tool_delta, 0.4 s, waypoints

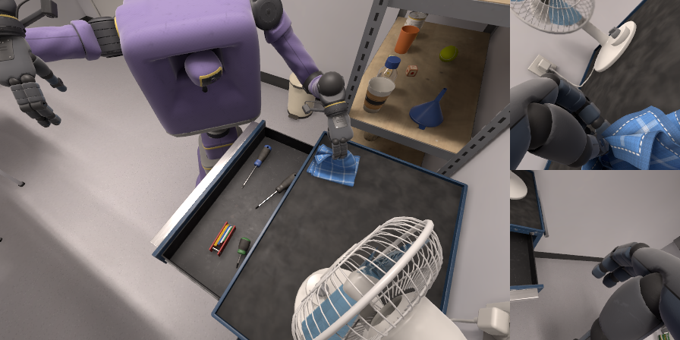R -422 295 380, 0 100 0, 22 0 -97, 83, tips 17 -11 104, 26 92 107, 7 92 107. L 215 580 437, 21 94 -26, -5 28 96, 0, tips 14 -35 106, 26 -43 107, 7 -43 107. Camera 772, -5 83 56, 100 6 0

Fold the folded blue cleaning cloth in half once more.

R500500500500500500500 L516460499491500499500t504485494i500511494m500507497
